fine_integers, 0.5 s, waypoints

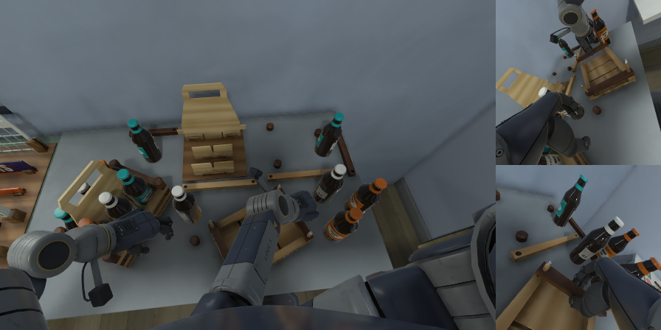R 312 -160 65, 0 0 -100, 39 -92 -1, 15, tips 15 30 124, 24 59 125, 6 60 125, -10 43 56, -22 41 51. L 250 203 132, -1 0 -100, -58 81 0, 41, tips 15 -19 124, 24 -75 125, 6 -74 125, -10 -40 66, -21 -39 59. Base. Head -6 60. Camera 97 -5 735, 49 -5 -87, -10 -99 0
31238,-15953,6521,-30744,-6189,58,1503,1520,2979,12415,2389,5945,12540,635,6019,12522,-1032,4294,5604,-2175,4150,5093,24968,20335,13231,9579,-29835,-28,4096,1535,-1851,12450,2379,-7467,12520,581,-7428,12513,-979,-4036,6568,-2146,-3932,5919,0,0,0,-1003,10496

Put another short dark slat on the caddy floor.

31235,-15981,5175,-30737,-6195,83,16,1674,4389,12011,2182,5014,12190,561,5400,12209,-1072,4255,5558,-2129,4145,5086,24968,20339,13232,9576,-29828,-40,4104,1525,-1881,12446,2374,-7523,12512,579,-7433,12510,-980,-4040,6556,-2130,-3932,5922,15,6,-1,-1016,10489
